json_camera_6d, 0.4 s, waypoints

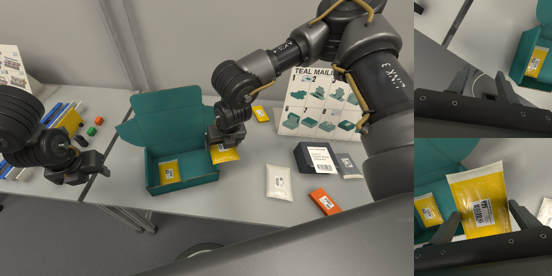R 54 27 617, -4 44 90, 98 -16 12, 94. L -330 111 519, -5 45 89, 97 -20 16, 50. Head -14 52. Camera 650, 0 -61 -79
{"right": {"position": [0.054, 0.027, 0.617], "rotation": [-0.201, -0.883, 0.425, 0.979, -0.163, 0.124], "gripper": 0.094}, "left": {"position": [-0.330, 0.111, 0.519], "rotation": [-0.250, -0.872, 0.420, 0.967, -0.201, 0.158], "gripper": 0.050}, "head": [-0.246, 0.909]}

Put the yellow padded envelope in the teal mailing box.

{"right": {"position": [-0.048, 0.072, 0.647], "rotation": [-0.207, -0.882, 0.423, 0.978, -0.167, 0.128], "gripper": 0.076}, "left": {"position": [-0.330, 0.112, 0.519], "rotation": [-0.250, -0.872, 0.420, 0.967, -0.202, 0.157], "gripper": 0.050}, "head": [-0.247, 0.909]}
